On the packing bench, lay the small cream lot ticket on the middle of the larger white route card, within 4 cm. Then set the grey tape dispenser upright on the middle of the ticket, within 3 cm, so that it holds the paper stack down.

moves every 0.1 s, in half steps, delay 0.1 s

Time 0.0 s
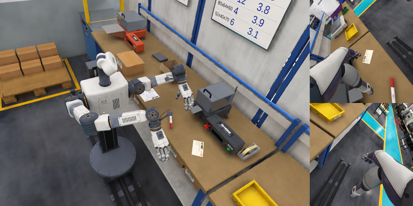C544 R526739404500600500548500413096t515488623i521606624m504606625r487607622l472604602e432706418 L561730490500600500451500587096t515512623i521394624m504394625r487393622l472396602e560735575

hold
R500498500 L500496500
R500490500e500490500 L500490500e500490500
R500478500e500478500 L500478500e500480500
R500466500e500464500 L500466500e501468498
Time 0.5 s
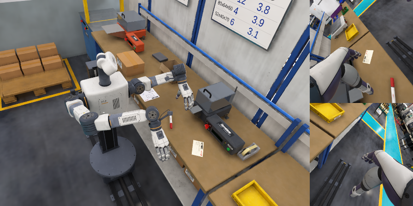C544 R526737404500600500548500412096t515488623i521606624m504606625r487607622l472604602e432706418 L561729490500600500451500587096t515512623i521394624m504394625r487393622l472396602e560734575

R500458500e500458500 L500458500e500458500
R500448500e499452502 L500448500e499446502
R500442500e501450502 L500444500e497440503
R500448500e499452502 L500448500e499448502
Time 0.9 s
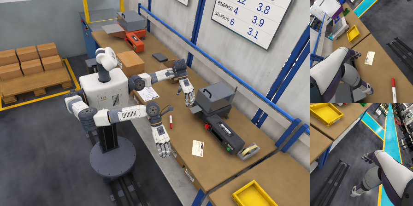C544 R526728404500600500548500412096t515488623i521606624m504606625r487607622l472604602e432697418 L561720490500600500451500587096t515512623i521394624m504394625r487393622l472396602e560725575

R500452500e500452500 L500450500e500450500
R500454500e500454500 L500454500e500454500
R500454500e500454500 L500454500e500454500
R500454500e500454500 L500454500e500454500
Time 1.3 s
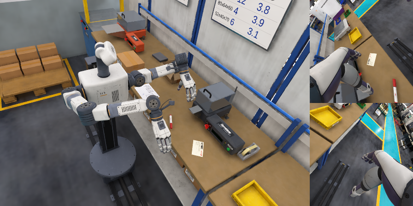C544 R526718404500600500548500412096t515488623i521606624m504606625r487607622l472604602e432687418 L561709490500600500452500587096t515512623i521394624m504394625r487393622l472396602e560714575

R500452500e500452500 L500454500e500454500
R500456500e500454500 L500458500e501458498
R500456500e500456500 L500456500e500458500
R500460500e500458500 L500458500e500460500
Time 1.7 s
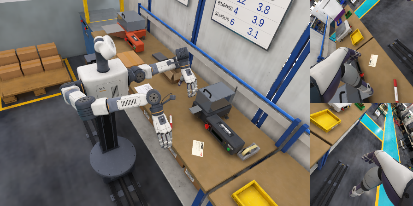C544 R526709404500600500548500412096t515488623i521606624m504606625r487607622l472604602e432678418 L561700490500600500451500587096t515512623i521394624m504394625r487393622l472396602e560705575

R500458500e500458500 L500458500e500456500
R500458500e500458500 L500458500e500456500
R500456500e500458500 L500456500e500456500
R500458500e500458500 L500458500e500460500
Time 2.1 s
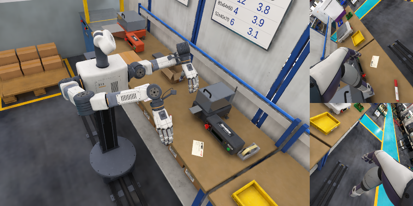C544 R526699404500600500548500412096t515488623i521606624m504606625r487607622l472604602e432667418 L561690490500600500452500587096t515512623i521394624m504394625r487393622l472396602e560694575

R500460500e500458500 L500460500e500460500
R500460500e500460500 L500460500e500460500
R500460500e500460500 L500460500e500460500
R500460500e500460500 L500460500e500460500
